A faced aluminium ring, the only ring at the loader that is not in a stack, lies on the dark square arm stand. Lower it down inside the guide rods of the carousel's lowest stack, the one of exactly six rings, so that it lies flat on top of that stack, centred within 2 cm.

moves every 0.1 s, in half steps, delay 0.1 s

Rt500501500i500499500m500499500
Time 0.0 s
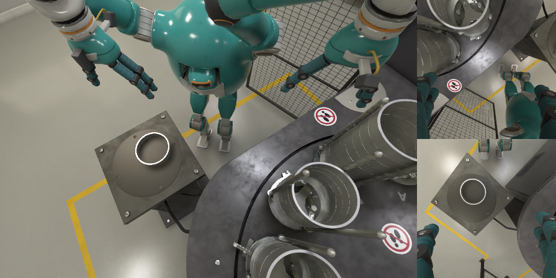C567 R437589326500600500597500475126t500425646i512574647m488574647e396559382 L549584311500600499403501525126t500575645i512426647m488426647e500563356

R500516502t500509500i500491500m500491500
R500540506500498502500t500512500i500488500m500488500
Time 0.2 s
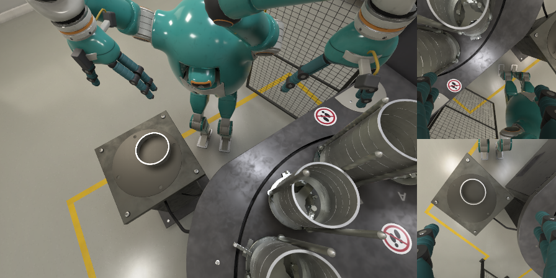C567 R437590326500600500597500475126t500426646i512573647m488573647e396559382 L549584311500600499403501525126t500575645i512426647m488426647e500562356

R497568510500492504500t500511500i500489500m500489500
R497586512499484508500t500508499i500490499m500490499
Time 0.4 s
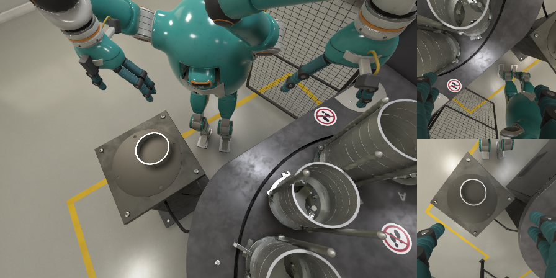C567 R437595326499600499597501477111t500435646i512563647m488563647e394560382 L549584311500600499403501525126t500575645i512426647m488426647e500562356

R497600514499476510500t500506500i500489500m500489500
R497606516497472512500t500506500i500489500m500489500
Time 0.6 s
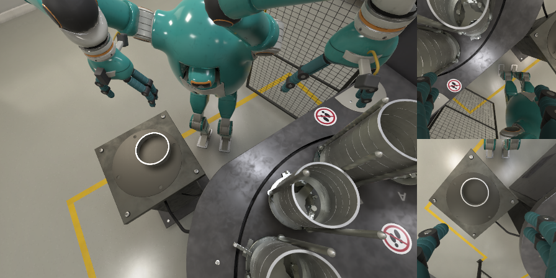C567 R436605328496600499599504484101t500440646i512557647m488557647e390562382 L549584311500600499403501525126t500575645i512426647m488426647e500562356

R497610516497470514500t500506500i500488500m500488500
R497612516499470516500t500507500i500489500m500489500e489516489
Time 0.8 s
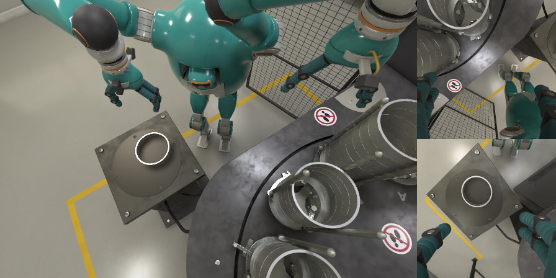C567 R436617330491600497599509494091t500443646i512551647m488551647e387564382 L549584311500600500403501525126t500575645i512426647m488426647e500562356

R497610516499470516500t500508500i500489500m500489500
R499610516497470514500t500508500i500488500m500488500
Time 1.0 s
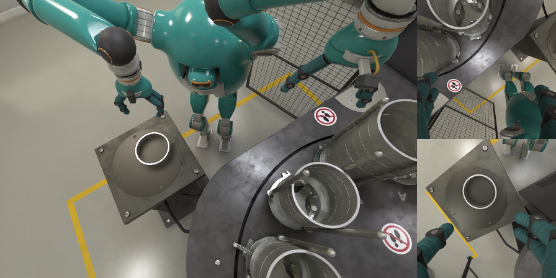C567 R435629331485599495599515506080t500447646i512544647m488544647e385566380 L549584311500600500403501525126t500575645i512426647m488426647e500563356

R499608516497470514500t500509500i500488500m500488500
R497610518499470514500t500509500i500488500m500488500
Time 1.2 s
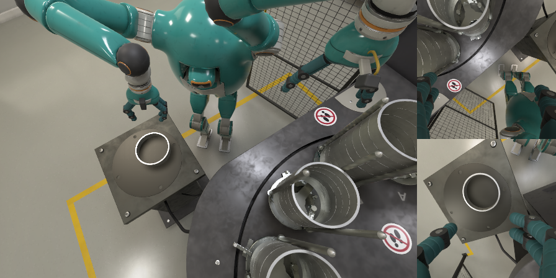C567 R435641333481598492596520517068t500452646i512537647m488537647e385569378 L549584311500600499403501525126t500575645i512426647m488426647e500563356

R497610516499470514500t500509500i500488500m500488500
R497612516497470514500t500511500i500493500m500493500e521526460
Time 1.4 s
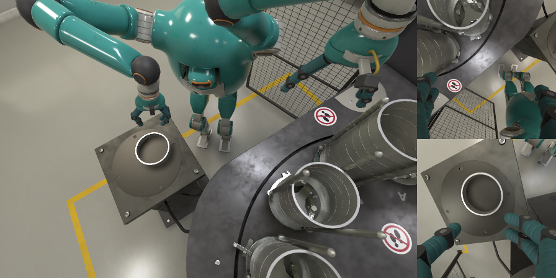C567 R435653335476597490593526528056t500458646i512530647m488530647e385572374 L549584311500600499403501525126t500575645i512426647m488426647e500562356

R497610516497472514500t500512500i500494500m500494500
R497610516497474514500t500512500i500496500m500496500
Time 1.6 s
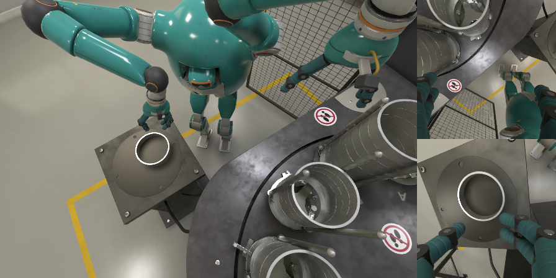C567 R434665336472595486587531537044t500464646i512525647m488525647e387575370 L549584311500600499403501525126t500575645i512426647m488426647e500563356

R497604512497480510500t500506500i500499500m500499500
R499598510500488506500t500507498i500492498m500492498
